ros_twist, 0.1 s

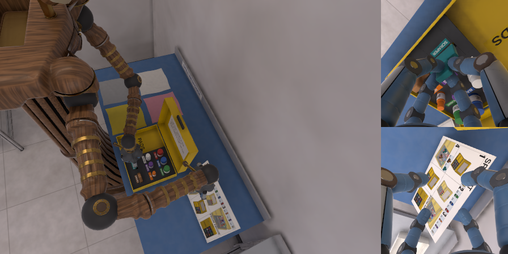R 544 -576 1240, 6 16 -98, 99 -10 5, 79, tips 0 -49 179, 50 0 179, 0 49 179, -50 0 179. L 214 -273 951, 0 2 -100, -16 99 1, 24, tips 0 22 178, 14 1 178, 1 -22 178, -12 0 179. Base. Camera 289 -859 2392, 21 46 -86, 97 -24 11

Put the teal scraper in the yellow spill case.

right_twist: {linear: {x: 0.001, y: 0.003, z: 0.001}, angular: {x: 0.00, y: 0.00, z: 0.00}}
right_gripper: {position: 0.079}
right_thumb: {thumb_x: 0.000, thumb_y: 0.000, thumb_z: 0.000}
right_index: {index_x: 0.000, index_y: 0.000, index_z: 0.000}
right_middle: {middle_x: 0.000, middle_y: 0.000, middle_z: 0.000}
right_ring: {ring_x: 0.000, ring_y: 0.000, ring_z: 0.000}
left_twist: {linear: {x: 0.000, y: 0.000, z: 0.000}, angular: {x: 0.00, y: 0.00, z: 0.00}}
left_gripper: {position: 0.009}
left_thumb: {thumb_x: 0.000, thumb_y: 0.000, thumb_z: 0.000}
left_index: {index_x: 0.000, index_y: 0.000, index_z: 0.000}
left_middle: {middle_x: 0.000, middle_y: 0.000, middle_z: 0.000}
left_ring: {ring_x: 0.000, ring_y: 0.000, ring_z: 0.000}
cmd_vel: {linear: {x: 0.000, y: 0.000}, angular: {z: 0.00}}
